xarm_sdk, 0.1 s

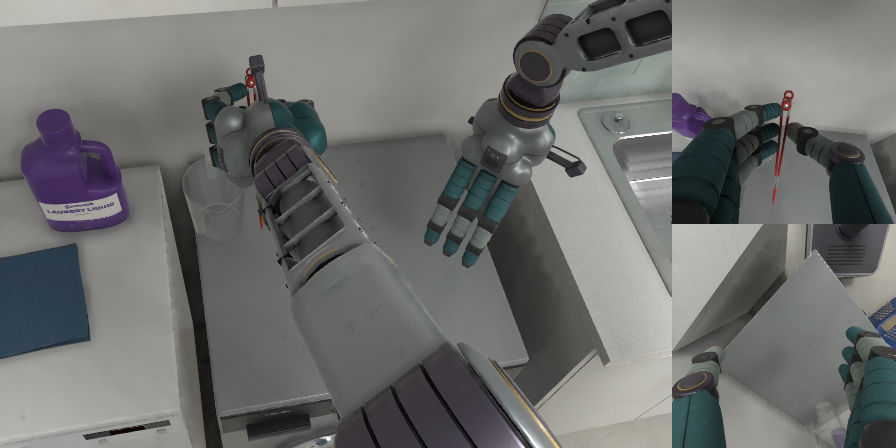R 541 -454 240, 0 0 -100, 0 100 0, 202, tips 0 -119 232, 37 116 235, 0 116 235, -37 116 235. L 903 -271 379, 61 -57 -55, -65 -76 7, 9, tips 0 18 231, 37 -16 233, 0 -19 234, -37 -23 233. Camera 447 317 1212, 24 -49 -84, -83 -55 9
right.set_servo_cartesian([541.2, -454.0, 239.9, 179.9, -0.1, -179.9])
right.set_gripper_position(850)
right.move_thumb(0.0, -119.0, 232.1)
right.move_index(36.8, 116.3, 234.7)
right.move_middle(0.0, 116.3, 234.7)
right.move_ring(-36.8, 116.3, 234.7)
left.set_servo_cartesian([902.8, -271.4, 378.8, 172.9, -56.1, -34.6])
left.set_gripper_position(38)
left.move_thumb(0.0, 17.9, 230.7)
left.move_index(36.8, -15.8, 233.3)
left.move_middle(0.0, -19.4, 233.9)
left.move_ring(-36.8, -23.4, 233.4)

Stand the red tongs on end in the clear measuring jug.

right.set_servo_cartesian([541.3, -454.2, 239.8, 179.9, -0.1, -179.9])
left.set_servo_cartesian([922.7, -270.9, 385.6, 170.3, -60.4, -32.4])
left.set_gripper_position(1)
left.move_thumb(0.0, 5.0, 225.2)
left.move_index(36.9, -8.6, 230.5)
left.move_middle(0.0, -10.5, 229.9)
left.move_ring(-36.9, -17.1, 231.7)
